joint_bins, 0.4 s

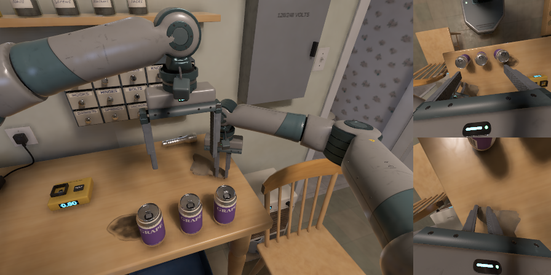R joints 80 39 -83 86 82 -90 74, 679 -259 906, 0 0 -100, 46 89 0, 25. L joints 104 4 -78 92 105 -102 91, 514 -94 1155, 0 0 -100, 0 100 0, 128. Torso joints 714. Camera 142 -29 1458, 79 -25 -56, -30 -95 0

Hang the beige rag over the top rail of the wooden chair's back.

125 128 129 129 126 129 137 49 128 128 128 128 128 128 128 255 128
